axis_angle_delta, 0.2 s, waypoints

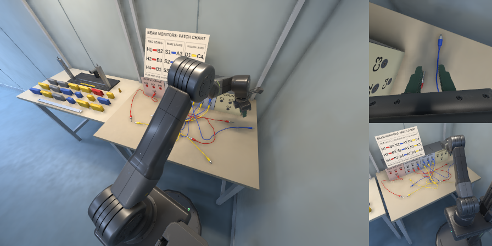R -133 -716 975, -29 -24 -93, -64 77 0, 30. Base. Head -57 50. Camera -130 -69 1531, 35 -54 -77, -84 -54 0

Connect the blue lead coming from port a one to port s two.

position: -4.3 -0.7 -3.0; rotation: 0.01 -0.01 -1.00 6.0
base: 0.0 0.0 0.0
